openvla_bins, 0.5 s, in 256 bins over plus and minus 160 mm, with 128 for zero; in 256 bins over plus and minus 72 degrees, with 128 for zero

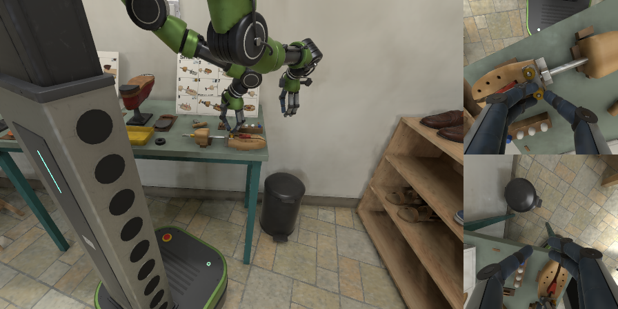R 222 -176 894, -1 83 55, 28 54 -80, 23, tips 0 -21 146, 12 19 146, -12 19 146. L -1 -106 884, -3 83 55, -85 -31 43, 7, tips 0 12 145, 12 -12 146, -12 -12 146. Base. Camera 1265, 2 -83 -56

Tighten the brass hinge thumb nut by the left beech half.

128 128 128 128 128 128 46 128 128 128 128 128 128 128 128 128 128 128 128 128 128 128 31 128 139 131 128 119 129 128 120 129 128 128 128
